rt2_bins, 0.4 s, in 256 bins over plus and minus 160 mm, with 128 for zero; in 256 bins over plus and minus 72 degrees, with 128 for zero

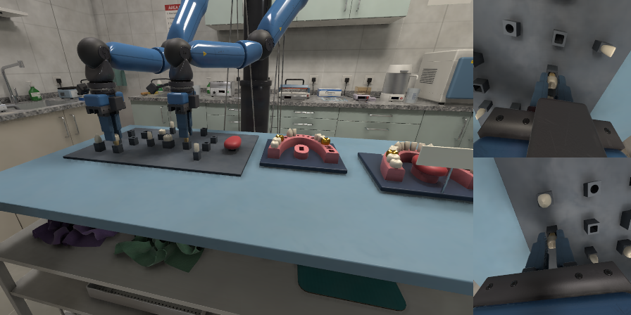R 616 -320 962, 0 0 -100, -100 0 0, 18. L 542 -120 962, 0 0 -100, 100 0 0, 17. Base. Camera 1149 183 1151, -90 -21 -38, -22 97 0

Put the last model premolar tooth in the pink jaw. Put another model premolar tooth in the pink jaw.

0 121 154 162 128 128 134 254 130 155 161 128 128 136 255 128 128 128
